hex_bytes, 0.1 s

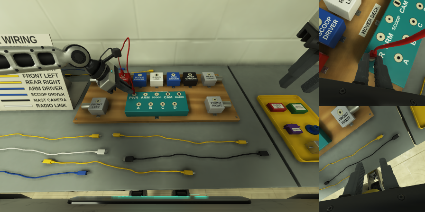R 280 164 181, 0 100 0, 94 0 -34, 30. L -126 360 355, 55 82 16, 27 0 -96, 11. Base. Head 0 53. Camera 452, 0 80 60, 100 0 0

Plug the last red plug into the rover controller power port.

800800800800800800BAE7F37FD812800800800FFF800800800800800
